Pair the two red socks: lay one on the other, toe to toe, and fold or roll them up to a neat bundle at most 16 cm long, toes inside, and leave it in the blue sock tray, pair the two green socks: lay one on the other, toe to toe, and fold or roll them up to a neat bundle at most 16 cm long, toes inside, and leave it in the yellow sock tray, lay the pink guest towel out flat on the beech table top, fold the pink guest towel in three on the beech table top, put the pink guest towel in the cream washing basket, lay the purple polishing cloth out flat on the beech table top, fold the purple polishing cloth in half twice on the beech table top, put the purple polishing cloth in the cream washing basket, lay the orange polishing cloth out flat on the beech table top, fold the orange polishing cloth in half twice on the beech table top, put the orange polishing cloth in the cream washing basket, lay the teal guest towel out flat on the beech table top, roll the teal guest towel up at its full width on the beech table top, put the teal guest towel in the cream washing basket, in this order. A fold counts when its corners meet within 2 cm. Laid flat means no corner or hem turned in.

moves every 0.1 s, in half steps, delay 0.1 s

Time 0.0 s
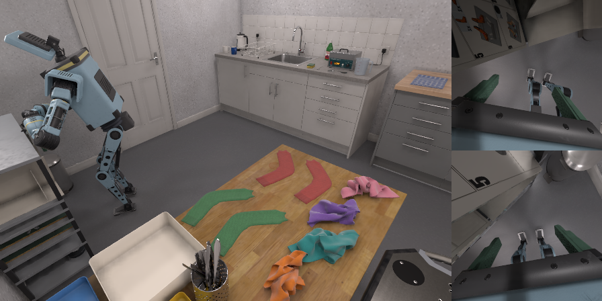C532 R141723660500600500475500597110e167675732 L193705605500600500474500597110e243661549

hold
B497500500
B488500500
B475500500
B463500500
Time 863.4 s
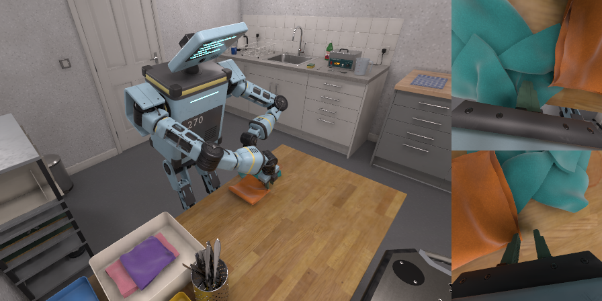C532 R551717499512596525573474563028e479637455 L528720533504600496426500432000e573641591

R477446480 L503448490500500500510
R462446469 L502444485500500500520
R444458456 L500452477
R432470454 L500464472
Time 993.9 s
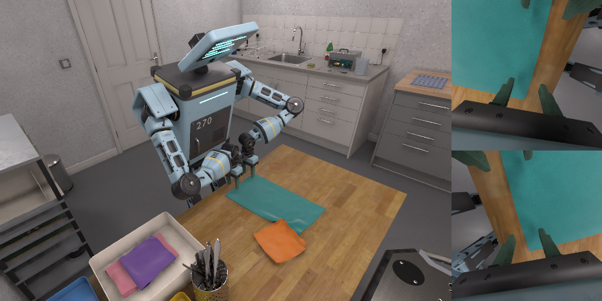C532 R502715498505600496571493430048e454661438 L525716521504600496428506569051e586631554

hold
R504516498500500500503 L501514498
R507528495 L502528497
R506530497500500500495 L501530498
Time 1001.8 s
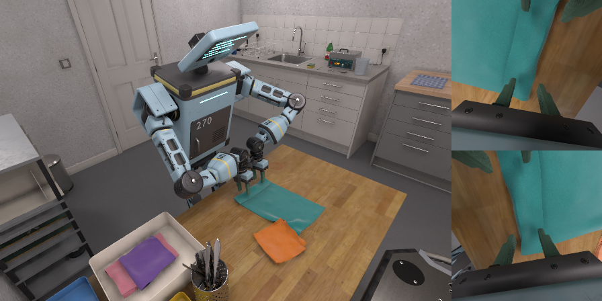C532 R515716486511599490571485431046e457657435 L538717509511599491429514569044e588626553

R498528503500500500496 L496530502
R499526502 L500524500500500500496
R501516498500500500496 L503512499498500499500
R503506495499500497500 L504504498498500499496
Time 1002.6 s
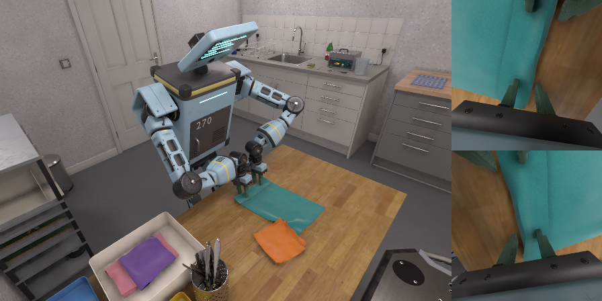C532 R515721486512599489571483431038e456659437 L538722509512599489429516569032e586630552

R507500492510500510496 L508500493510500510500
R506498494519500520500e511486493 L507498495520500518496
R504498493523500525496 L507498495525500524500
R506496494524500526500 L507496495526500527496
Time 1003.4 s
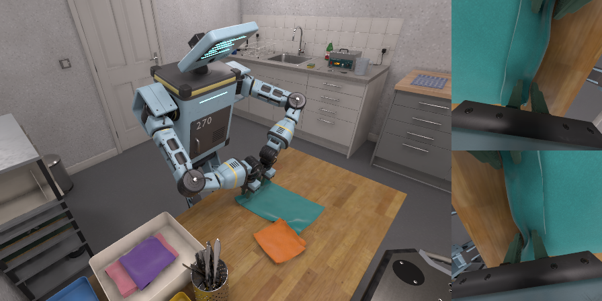C532 R518720484486598514570520432018e460656436 L540721507485598515430479568017e587624549

R499502502501500503496
L500502500500500500496
R499504502500500500496
L500504500500500500497
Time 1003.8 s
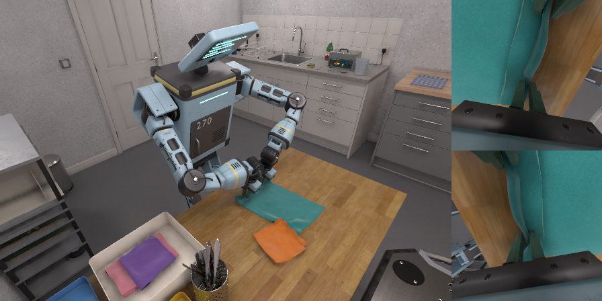C532 R518720484484598515570522432011e461656436 L540720506484597516430478568010e587624548

R497504501500500500497
L499504502502500501497
R498504499500500500497
hold
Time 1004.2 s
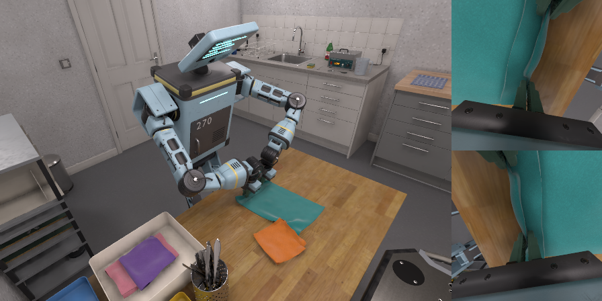C532 R518720484485598515570522432005e460656436 L540721506484597516430477568004e587624548

L502502501500500500500
hold
L499504502500500500506
R500504500500500500506
hold
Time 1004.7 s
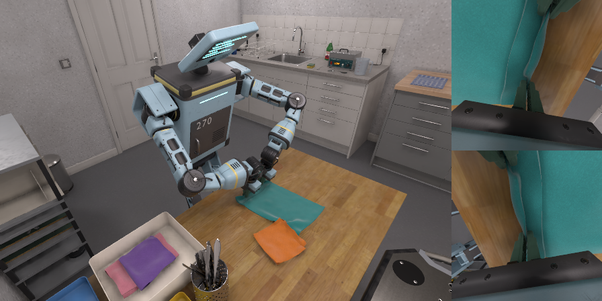C532 R518720484485598515570522432005e460656436 L540721506484597516430477568005e587624548

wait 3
R503498495501500503500 L504498498502500501500
R508492491502500504500 L506492494502500504500
R510486490506500506500 L508486493506500506500
R509480492509500508500 L511480493509500508500
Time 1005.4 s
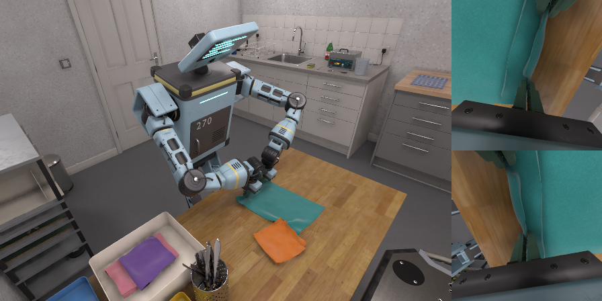C532 R518719483483597516569523432005e461656436 L540720506483597517430476568005e587623548

R510478490512500511500 L510478490512500511500
R511480488513500514500 L510482487513500514500
R512486486513500514500 L513488485513500514500
R515492486514500512500 L516492484513500514500
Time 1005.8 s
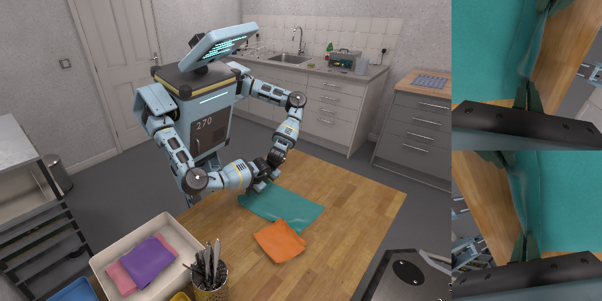C532 R520715481477595523568532434005e464653436 L543716504477594523432467566005e587622547

R515498486512500511500 L515498486512500511500
R514506487510500510500 L511506488510500510500
R509510492507500508500 L507512492508500507500
R506512494504500505500 L506512494504500505500
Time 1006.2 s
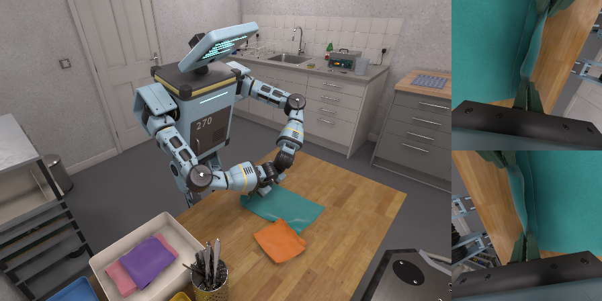C532 R524714477468589532564545438005e469652439 L546715501467589532436454562005e585625544

L502508497
R500504500
hold
L500500500
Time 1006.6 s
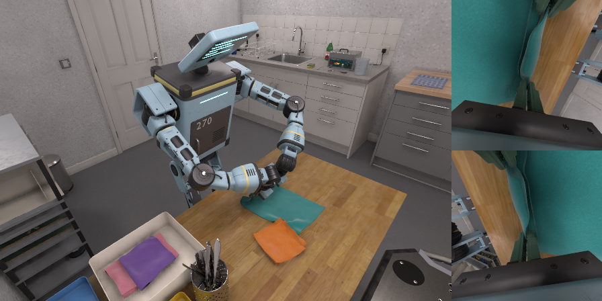C532 R525715477466588534563548439005e470652440 L546717500466587534437452561005e584627543

R500500500500498500490 L500500500500500500490
R501500498502492497500 L501500498498500499500
R505500496502488492500 L503502499497502498500e501490498
R505502496502484489500 L503502499495504497500
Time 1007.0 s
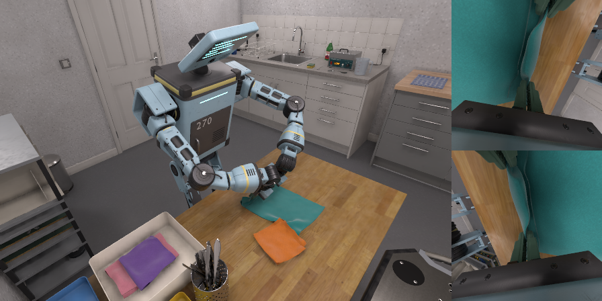C532 R525716477466588533564547439004e470652440 L546717500466588534437452561004e584626543

R505500496502482489500 L501500498493504496500
R504502498500482488500 L503502499493504496500
R505500496500484488500 L503502499493504496500
R504500498500482488500 L501502498491504495500
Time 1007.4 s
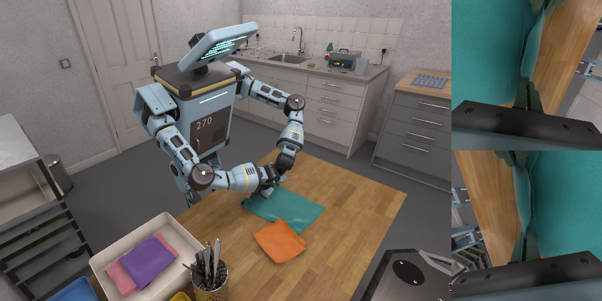C532 R526716476470591530575542449004e470651440 L547717500469590530438457565004e585625544

R504502498498482487515 L501502498492504493514
R504504498492488491503 L504502498492504491503
R503506499483496493500 L504504498491500488503
R503506499481498493500 L504504498489498487500
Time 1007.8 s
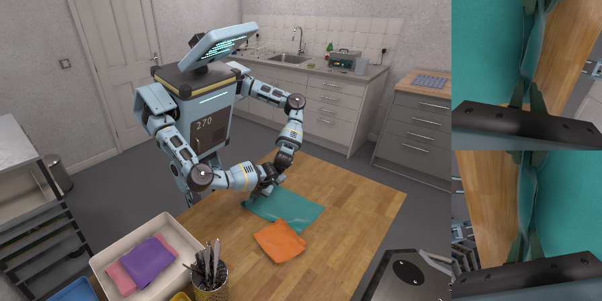C532 R526716475474593525583535457014e469651438 L548717499474593527438463569013e586623544

R503506499482498492508 L502504497489498487505
R504502498485502489500e498494492 L503502495489498487500
R505502496489506487511 L506500494486498488505
R506500494490508485500 L506500494486500488500
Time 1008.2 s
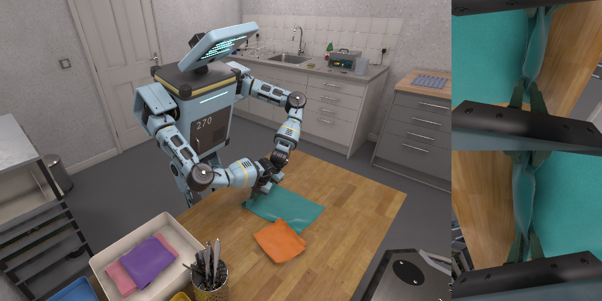C532 R527717475480597511585523453014e469650438 L548718498484597518434476571014e586622545

R505500496491508483505 L503500495486500488505
R505498496491508483500 L503500495486498488500
R506498494490510485505 L506500494486498488505
R507498495490512485500 L506500494487498486500
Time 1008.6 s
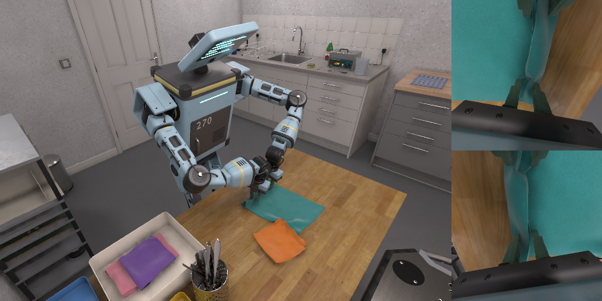C532 R528717474492600505584509447024e466650435 L549718497493599508431490572024e587620547

R506498494488512484509 L507498495487498486509e503492499
R505496491488516481500 L508496493484498484500
R508494491484520479506 L510494490482496483506
R509494489485520482500 L510492490482496483500
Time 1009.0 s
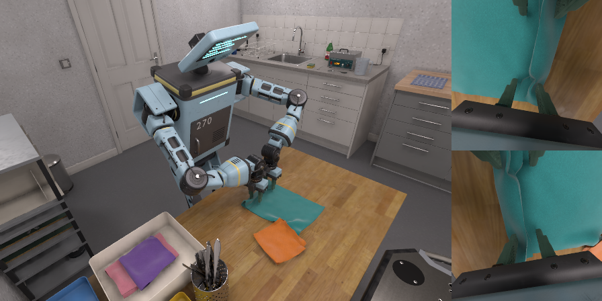C532 R529717473503600498580497440038e463652433 L551718496502600499430502571038e588619547

R508496491487514486500 L509494492485496487500
R504498493492508493500 L505498496492498493500
L501500498
hold
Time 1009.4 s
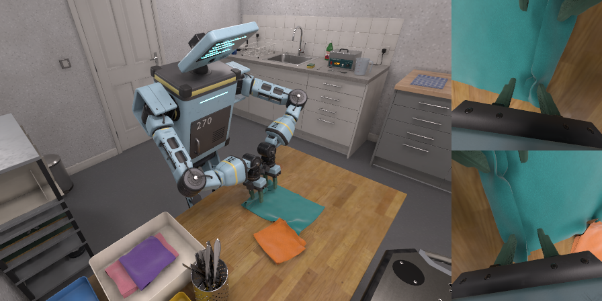C532 R531715471514598487570481432044e461653433 L553716494513598487429518568044e588620549

hold
hold
R503504499 L502502501
R505506499 L505504499
R507506495 L510506494
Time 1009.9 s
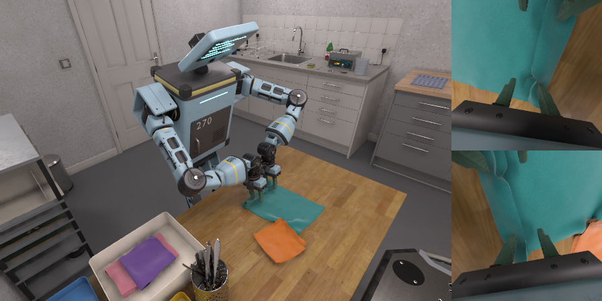C532 R531715471514598487570481431044e461653433 L553716494513598487429518568044e588620549

R509502492 L513504489
R512500486 L513502485
R512500486 L514502483
R512502486 L514502483
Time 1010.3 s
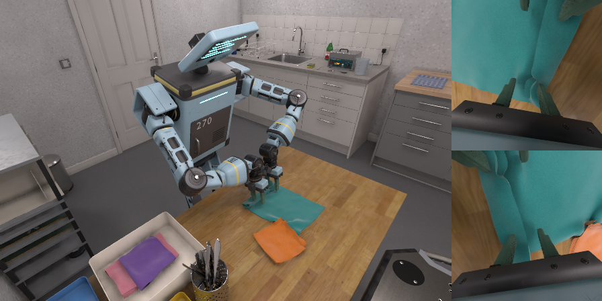C532 R533716469514598487570481431044e462652434 L555717492513598487429518568044e588620548

R512502486 L516500484
R515500486 L518500485
R514500487 L515500486
R510500490 L512500486
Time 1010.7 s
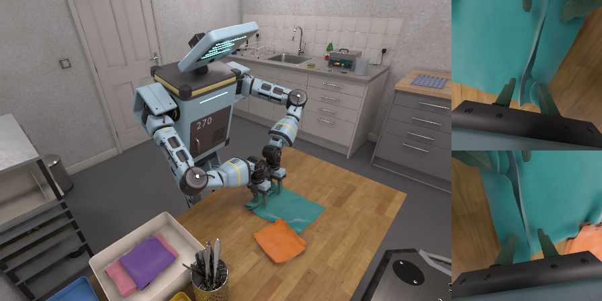C532 R536717466514598487570481431044e463651434 L558717489513598488429518568044e588619547

R507500492 L509500492e498494492
L505500496
hold
R500500500
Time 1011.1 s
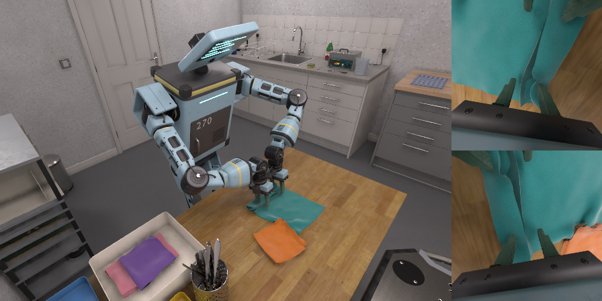C532 R538717464514598487570481431044e464651434 L561717487513598487429518568044e588618546

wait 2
R496502502 L498500503
R493502508 L496502507
R490502510 L490502513
R486502513 L484502516
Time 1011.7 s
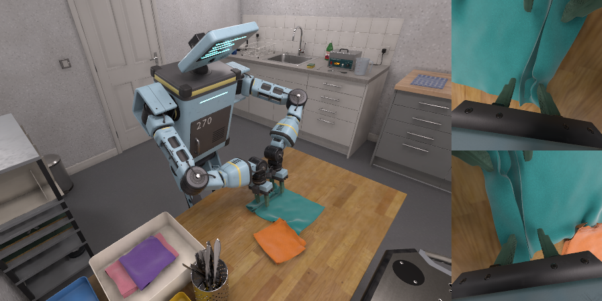C532 R537717465514598487570481431044e464651434 L560717487513598487429518568044e588619546

R485500514 L481500517
R484500516 L481500517
R484500516e495500497 L482500520
R484502516 L481500521
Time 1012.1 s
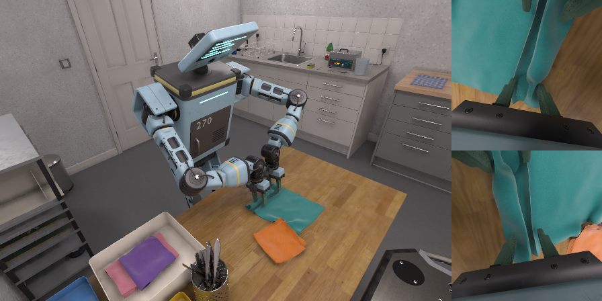C532 R534717468514598487570481431044e462652434 L557717490513598487429519568044e588619548

R488500514 L483500518
R489502512500500500500 L485502514
R491500508 L489502512
R494500506 L493500508
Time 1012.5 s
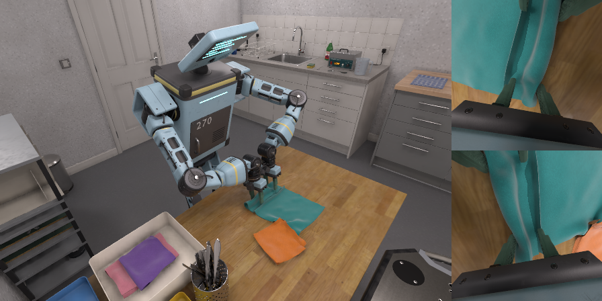C532 R531717471514598487570481431044e461653434 L553718495513598487429518568044e588621549

R498500503 L498500503
hold
hold
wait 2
R491494504502500501505 L493496508500500500505
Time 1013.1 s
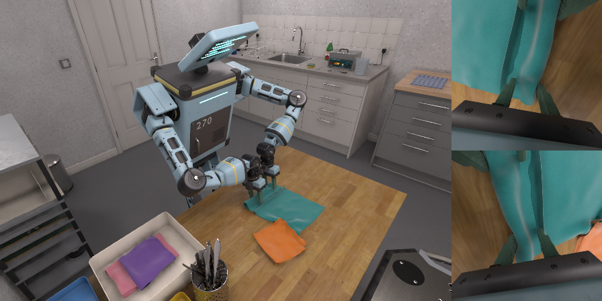C532 R530717472514598487570481431044e461653434 L552718496513598487429518568044e588621549

R479490509503500502500 L487492515502500501500
R467494509504500505497 L486494524504500505500
R463500508506500506500 L490498525506500506497
R474512506 L498512520e501498503
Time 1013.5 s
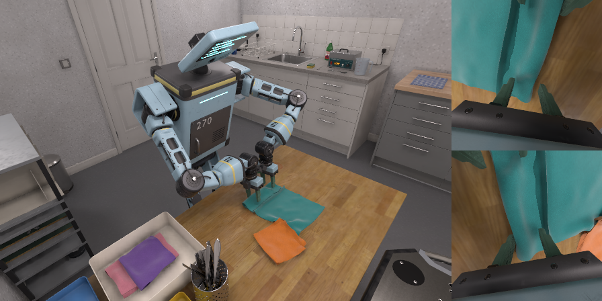C532 R526716473512599489571483431046e459653433 L550717499512599489429516569049e589621551

R487522502 L499524509
R494528499 L501528503502500501500
R498526499499500502496 L500524500502500501496
R502516497 L501514498500500500500
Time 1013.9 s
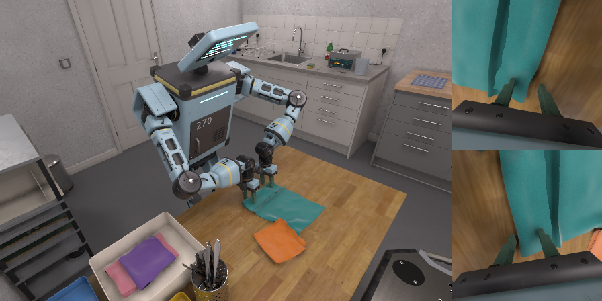C532 R522719474511599490571486431046e456655432 L549721501510599491429514569046e588622551

R505506496498500499496 L505506496498500499496
R507504492498500496500 L507502495497500498500
R507502492496500495496 L507502495496500495496
R509502492 L507502492498500499500
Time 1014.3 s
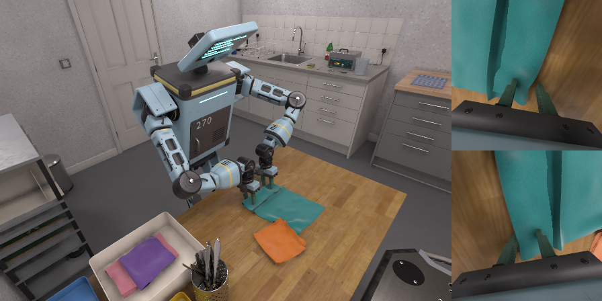C532 R523721473511599489571485431038e456655433 L550722501511599490429515569038e588623551

R508502491502502501496 L507500492501500503496
R509500492509502508500 L508500491508500507500
R506498494514500515496 L506498494515500513496
R506496494517498519500 L505498496518500517500
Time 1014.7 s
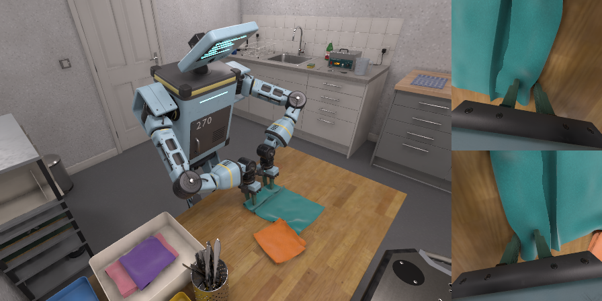C532 R524721472510599491570487430030e457655433 L551722500510599491429513569030e588622550

R505496496519500520496 L505500496519500520496
R505498496518500517500 L505500496518500517500
R504500498515500513496 L505500496514500515496
hold
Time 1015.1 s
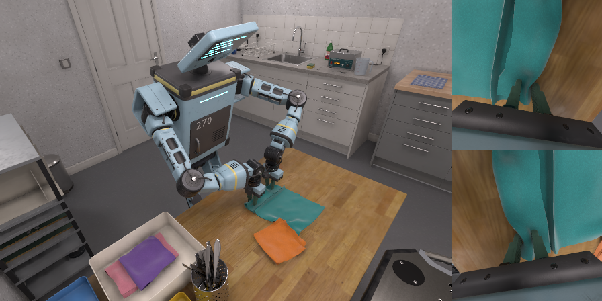C532 R525720471498600502571503430022e460653434 L552721499498600503428497570022e588620548

R500500500502500504496 L500502500502500504496
hold
R500502500500500500496 L499502502500500500496
hold
